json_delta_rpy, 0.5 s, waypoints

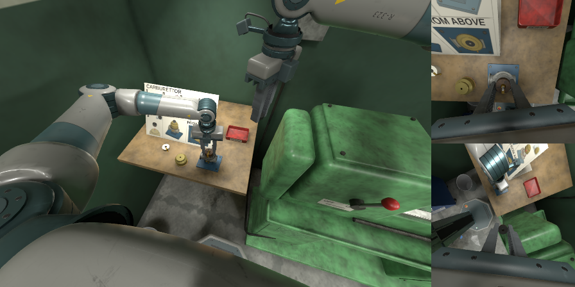R 486 10 1262, 0 0 -100, 87 -48 0, 25. L 527 189 938, 0 0 -100, 21 -98 0, 40. Base. Head 18 52. Camera 128 25 1559, 58 19 -79, 31 -95 0

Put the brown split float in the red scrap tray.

{"right": {"position": {"x": -0.2, "y": 0.1, "z": 0.2}, "rotation": {"roll": 0.0, "pitch": -0.1, "yaw": 0.0}, "grip": 0.12}, "left": {"position": {"x": 12.3, "y": -17.1, "z": 67.1}, "rotation": {"roll": 0.0, "pitch": -0.1, "yaw": 0.0}, "grip": 0.29}, "base": {"forward": 0.1, "left": 0.1, "turn_left": 0.0}}
